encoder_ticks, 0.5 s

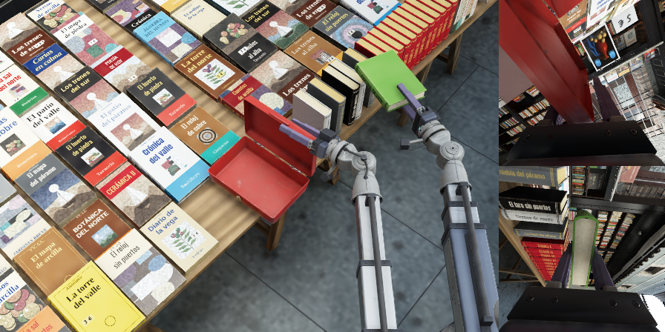R joints 50 44 36 90 -26 0, 574 -638 236, 91 -41 0, 0 -1 100, 31. L joints -50 147 162 -84 -52 60, 744 -365 217, 100 3 -8, 1 90 43, 45. Torso joints 468. Camera 69 518 1679, 38 -40 -83, -75 -66 -3
2622,44,36,3068,1747,2053,31,1481,147,162,1093,1456,2736,45,468

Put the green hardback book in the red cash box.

2622,44,36,3082,1746,2041,0,1476,150,165,1093,1450,2712,44,468
